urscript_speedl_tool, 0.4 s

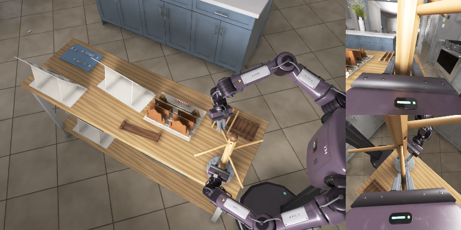R 231 1174 667, 14 88 -45, -95 0 -30, 11. L 269 1359 580, 46 -1 89, 89 1 -46, 38. Base. Camera 2375, -2 84 54, 100 2 0

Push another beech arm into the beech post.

speedl(in_tool([0.016, 0.002, 0.004, 0.00, 0.00, 0.00]), a=5) # right
rq_move(255) # right
speedl(in_tool([0.000, 0.000, 0.000, 0.00, 0.00, 0.00]), a=5) # left
rq_move(190) # left
set_base([0.000, 0.000, 0.000])
